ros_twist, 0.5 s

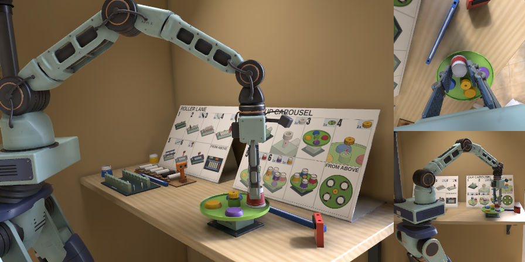R 644 -78 900, -1 0 -100, -12 -99 0, 40. Base. Camera 576 -923 1171, -8 99 -14, 100 7 -7

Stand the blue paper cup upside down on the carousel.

twist: {linear: {x: 0.000, y: 0.000, z: -0.006}, angular: {x: 0.01, y: 0.00, z: 0.00}}
gripper: {position: 0.055}
cmd_vel: {linear: {x: 0.000, y: 0.000}, angular: {z: 0.000}}
